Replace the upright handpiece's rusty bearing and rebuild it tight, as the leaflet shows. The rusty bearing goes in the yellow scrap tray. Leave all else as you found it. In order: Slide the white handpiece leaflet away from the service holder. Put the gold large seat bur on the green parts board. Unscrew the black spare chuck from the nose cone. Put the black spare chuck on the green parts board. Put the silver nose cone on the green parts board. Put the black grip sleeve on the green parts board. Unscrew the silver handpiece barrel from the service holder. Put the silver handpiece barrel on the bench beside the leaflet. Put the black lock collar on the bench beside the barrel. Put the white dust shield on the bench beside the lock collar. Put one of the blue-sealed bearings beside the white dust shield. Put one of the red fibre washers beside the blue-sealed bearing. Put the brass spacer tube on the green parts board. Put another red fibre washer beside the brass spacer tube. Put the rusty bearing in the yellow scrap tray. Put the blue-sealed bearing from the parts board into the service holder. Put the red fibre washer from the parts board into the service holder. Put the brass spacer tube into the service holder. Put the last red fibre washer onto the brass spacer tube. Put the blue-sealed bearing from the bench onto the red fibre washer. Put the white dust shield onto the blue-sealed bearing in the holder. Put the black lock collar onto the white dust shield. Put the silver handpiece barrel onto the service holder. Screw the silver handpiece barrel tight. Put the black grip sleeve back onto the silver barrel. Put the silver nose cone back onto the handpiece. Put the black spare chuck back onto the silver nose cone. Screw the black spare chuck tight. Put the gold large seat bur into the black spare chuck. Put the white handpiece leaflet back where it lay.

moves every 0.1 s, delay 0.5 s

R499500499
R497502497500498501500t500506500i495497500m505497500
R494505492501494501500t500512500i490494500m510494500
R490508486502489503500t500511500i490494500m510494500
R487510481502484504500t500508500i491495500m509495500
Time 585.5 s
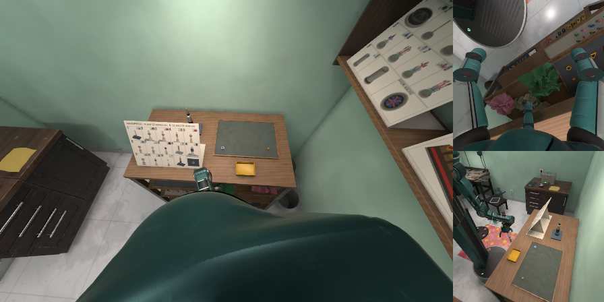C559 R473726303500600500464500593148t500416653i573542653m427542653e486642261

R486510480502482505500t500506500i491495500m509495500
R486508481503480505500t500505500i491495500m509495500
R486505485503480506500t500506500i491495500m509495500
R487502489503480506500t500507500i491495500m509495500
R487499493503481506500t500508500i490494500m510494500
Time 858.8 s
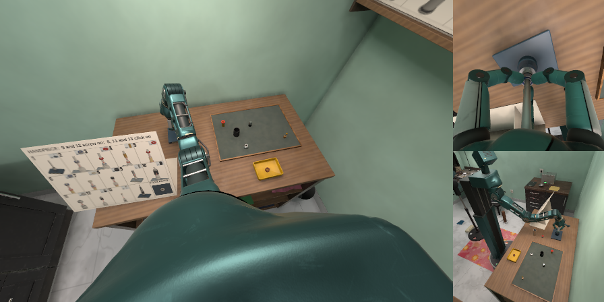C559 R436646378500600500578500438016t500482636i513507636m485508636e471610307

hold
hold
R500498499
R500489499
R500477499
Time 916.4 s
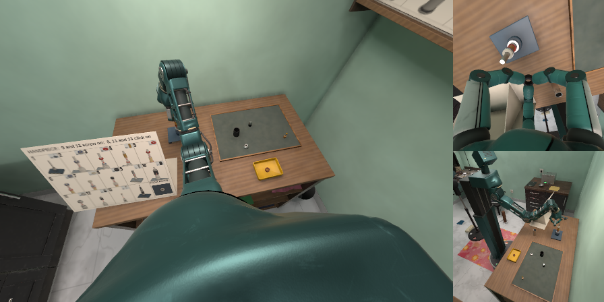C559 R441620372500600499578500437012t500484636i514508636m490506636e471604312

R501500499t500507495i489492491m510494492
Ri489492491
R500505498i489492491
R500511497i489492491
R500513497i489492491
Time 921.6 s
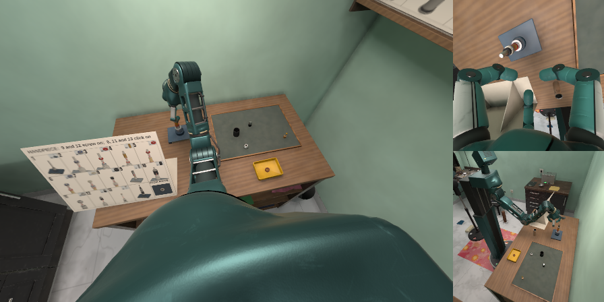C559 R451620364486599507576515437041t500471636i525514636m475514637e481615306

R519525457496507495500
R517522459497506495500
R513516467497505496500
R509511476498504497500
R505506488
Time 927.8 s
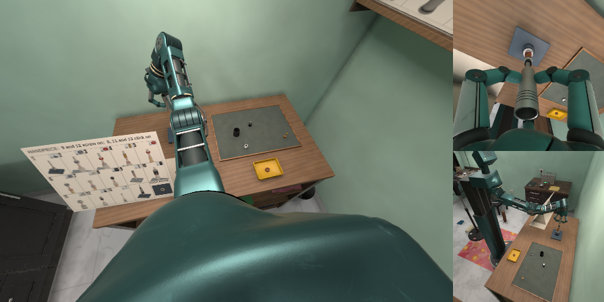C559 R436615378500600499599500517022t500479636i516509635m483510636e471582322

R501520499498500500500i494495496m507493495
R501524500i494495496m507493495
R500523499i494495496m507493495
R500518498i494495496m507493495
R500510498i494495496m507492495
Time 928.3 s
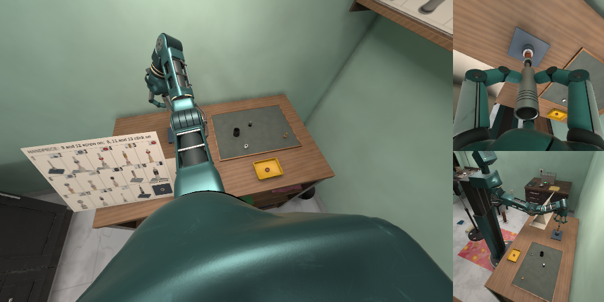C559 R436617378500600499599500517023t500479636i516509635m483510636e471583322

Ri494495496m507492495
Ri494495496m507492495
Ri494495496m507492495
Ri494495496m507492495
Ri494495496m507492495
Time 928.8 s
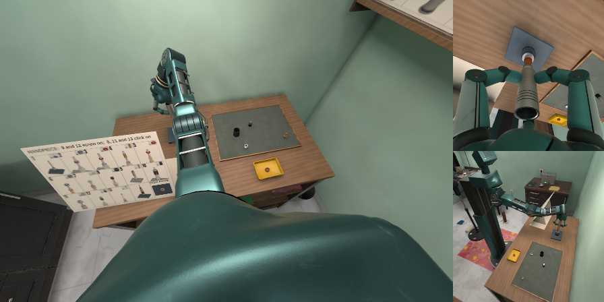C559 R436627378500600498599500516023t500479636i516509635m483510636e471586320

Ri494495496m507492495
Ri494495496m507492495
R501499498t500506496i494495496m507492494
Ri494495496m507492494
Ri494495496m507492494
Ri495495496m507492495
R500500498i495495496m507492495
R500503498i495495496m507492495
R500506498i495495496m507492495
R501511498i495495496m507492495
R501515498i495495496m507492495
R501518499i495495496m507492494
R500519499i495495496m507492494
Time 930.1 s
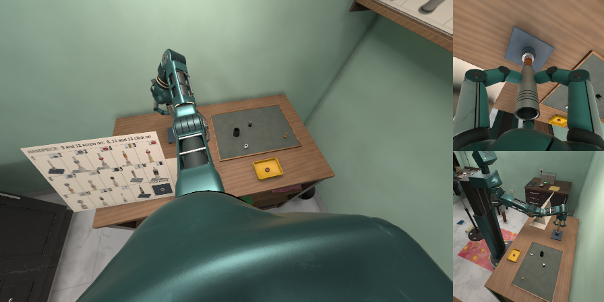C559 R436628378500600498599500517023t500479636i516510635m483510636e471587320

R501519498i495494496m507492494
R501519498i495494496m507492494
R501517499i495494496m507492494
R500514499i495494496m507492494
R500511498i495494496m506492494
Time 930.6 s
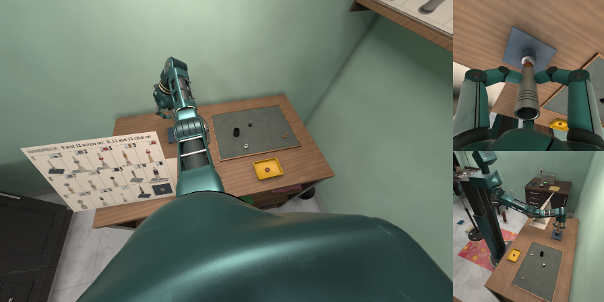C559 R436636378500600498599500517023t500479636i516510635m483510636e472589319

R501508498i495495496m506492494
R501505498t500507496i495494496m506492495
Ri495494496m506492495
R501501499i494494495m507491494
Rt500508496i493493495m508491494
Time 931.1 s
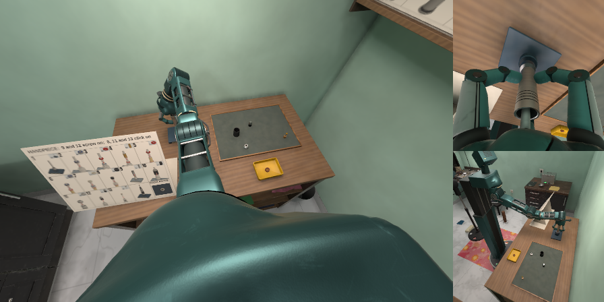C559 R436644378500600498599500517022t500479636i516509635m484509636e472592318

R501501499500503500500t500509495i491492493m510489492
R501501499500519500500i491492494m510489492
R501501499500536500500i491492494m510489492
R501501499500547500500i491492494m510489492
R501501499500552500500i491492494m510489492
R501501499501553500500i491492494m510489492
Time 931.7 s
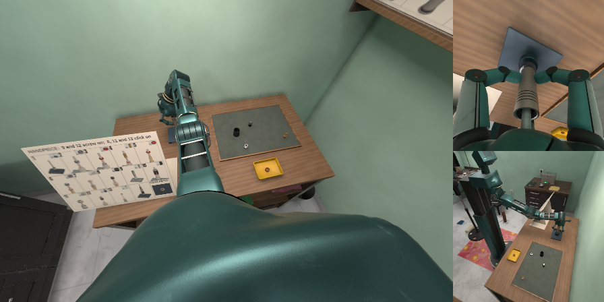C559 R436645378500600498599501515023t500479636i516509635m484510636e472593318

R501501499501552501500i492492494m510489492
R501501499501537501500i492492494m510489492
Ri492492494m510489492
R501501500500504500500i492492494m510489492
Ri492492494m510489492
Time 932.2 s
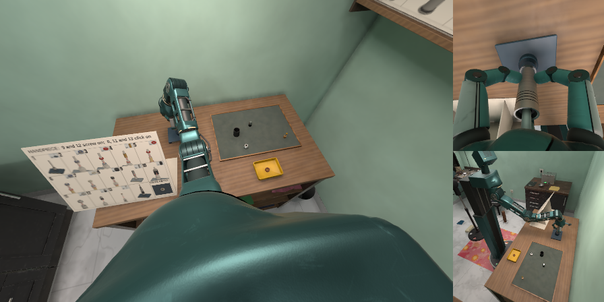C559 R436645378499600498581500442022t500479636i516509635m483510636e471608309

Ri492492494m510489492
Rt500508495i493493494m509492493
R501500500500500499500t500504498i497497498m504496497
R501500500500499498500t500499500i500500501m500500501
R500500500i501501500m499500500
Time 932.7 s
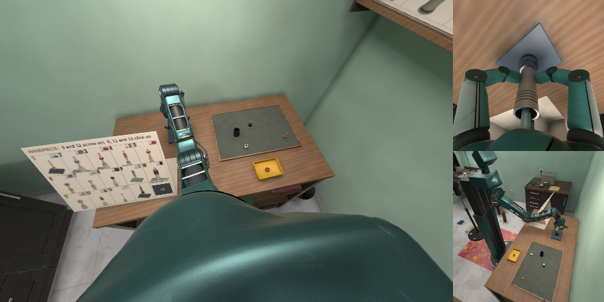C559 R436645378497600499558501419022t500479636i516509635m483510636e470611306

R500499500501497499500t500498500i502501500m499501500
R500499500501481499500t500498500m498501500
R501500499500460499500t500497500i502501500m498501500
R501500499500447500500t500498500i502501500
R501499500500443501500i502501500m498501499
R500499500500446501500i502501500
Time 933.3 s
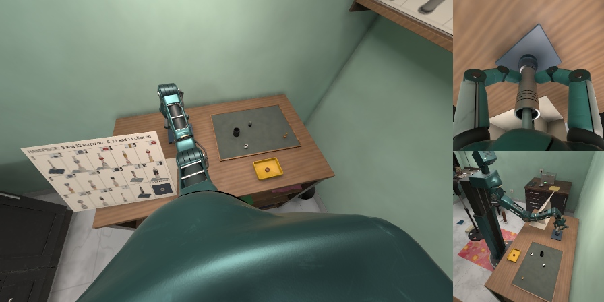C559 R436645378499600500560500420026t500478636i518510636m482511637e469611306

R500499499500451501500m499501500
R499499498500460501500t500505501i497498501m504498501
R500499499500477501500
R501499499500492500500t500505500i496498500m504498500
R502499498500498500500t500499500i496497500m500500499
